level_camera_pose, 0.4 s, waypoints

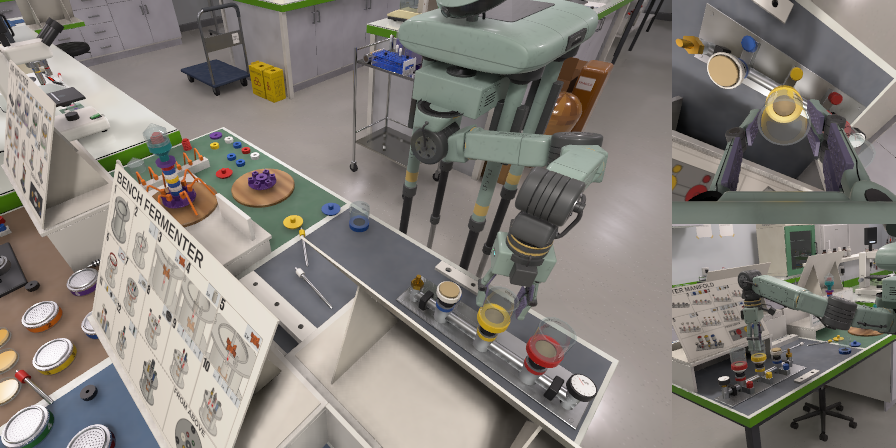R 297 570 420, 0 100 0, 96 0 -26, 56. Base. Camera 729, -1 66 75, 100 2 0
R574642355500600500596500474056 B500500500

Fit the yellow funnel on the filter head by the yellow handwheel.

R574643355500600500596500474071
